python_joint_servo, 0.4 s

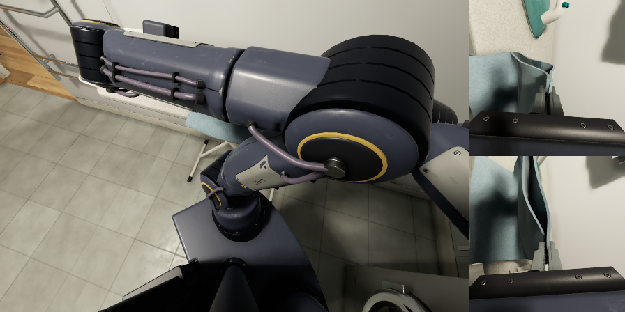R joints -48 26 16 99 9 18 -100, 292 272 1098, 16 85 -50, 40 40 82, 5. L joints 109 -40 -18 120 56 79 -2, 87 476 1100, 60 56 -58, 41 40 82, 5. Torso joints 408. Camera -1 56 1404, 20 39 -90, 89 -46 0
right.servo_j([-0.842, 0.445, 0.288, 1.722, 0.162, 0.307, -1.740])
right.gripper.move(0.005)
left.servo_j([1.907, -0.690, -0.320, 2.099, 0.969, 1.374, -0.037])
left.gripper.move(0.005)
torso.move(0.408)

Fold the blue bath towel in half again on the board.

right.servo_j([-0.973, 0.435, 0.176, 1.388, 0.108, 0.790, -1.535])
right.gripper.move(0.000)
left.servo_j([1.895, -0.682, -0.280, 1.753, 0.785, 1.573, 0.274])
left.gripper.move(0.000)
torso.move(0.409)
